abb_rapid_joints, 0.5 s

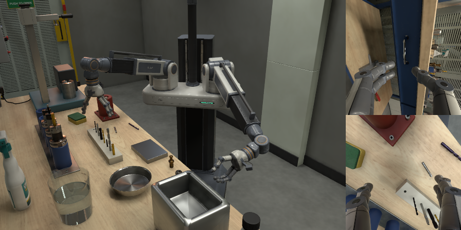R joints 22 105 137 0 -105 -112, 551 -371 998, 0 0 -100, 0 100 0, 126, tips 0 -75 146, 12 74 147, -12 74 147. L joints 26 72 191 76 -71 73, 725 245 838, 61 -73 -31, 15 -28 95, 35, tips 0 27 146, 12 -26 147, -12 -26 147. Torso joints 591. Camera 1743 344 1563, -88 -24 -41, -25 97 -3
T_ROB_R: MoveAbsJ [21.8,104.8,137.5,0.0,-104.8,-111.9], vmax, fine, tool0;
T_ROB_R: g_MoveTo 126.1;
T_ROB_R: Set_thumb [0.0,-74.9,145.6];
T_ROB_R: Set_index [11.5,73.6,146.8];
T_ROB_R: Set_middle [-11.5,73.6,146.7];
T_ROB_L: MoveAbsJ [25.7,72.3,190.8,76.3,-71.3,72.8], vmax, fine, tool0;
T_ROB_L: g_MoveTo 35.3;
T_ROB_L: Set_thumb [0.0,26.6,145.8];
T_ROB_L: Set_index [11.5,-25.8,146.9];
T_ROB_L: Set_middle [-11.5,-25.8,146.9];
Set_torso [591.2];

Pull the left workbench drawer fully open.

T_ROB_L: MoveAbsJ [21.8,66.8,210.5,91.6,-66.3,67.8], vmax, fine, tool0;
T_ROB_L: g_MoveTo 36.3;
T_ROB_L: Set_thumb [0.0,26.7,146.0];
T_ROB_L: Set_index [11.5,-26.6,146.8];
T_ROB_L: Set_middle [-11.5,-26.6,146.8];
